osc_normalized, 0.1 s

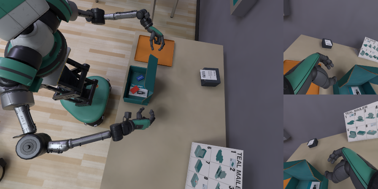R 640 -211 980, 11 81 -58, 98 -20 -9, 31, tips 15 24 125, 24 70 125, 6 70 126, -10 40 66, -21 39 60. L 639 210 982, 10 -81 -58, -98 -19 9, 31, tips 15 -24 125, 23 -70 125, 6 -70 125, -10 -40 66, -21 -39 60. Base. Camera 600 -392 1756, 0 33 -94, 99 16 5

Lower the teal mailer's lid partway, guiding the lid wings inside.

[0.033, 0.021, -0.015, 0.011, -0.001, 0.159, 0.35, 0.000, 0.000, 0.000, 0.000, 0.000, 0.000, 0.000, 0.000, 0.000, 0.000, 0.000, 0.000, 0.000, 0.000, 0.000, 0.033, -0.014, -0.022, 0.000, -0.001, -0.164, 0.36, 0.000, 0.000, 0.000, 0.000, 0.000, 0.000, 0.000, 0.000, 0.000, 0.000, 0.000, 0.000, 0.000, 0.000, 0.000, 0.000, 0.000, 0.000]
